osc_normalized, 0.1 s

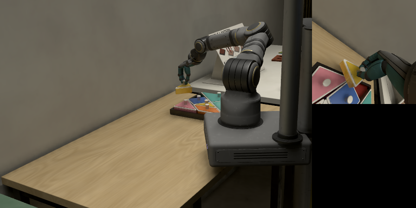R 234 -559 929, 2 -7 -100, 65 -76 7, 7, tips 13 30 105, 18 50 105, 4 48 105. Base. Camera 258 1471 1497, 5 -95 -31, -100 -4 -4

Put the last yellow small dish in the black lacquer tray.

[-0.065, -0.082, 0.002, -0.005, 0.005, -0.013, 1.00, 0.000, 0.000, 0.000, 0.000, 0.000, 0.000, 0.000, 0.000, 0.000, 0.000, 0.000, 0.000]
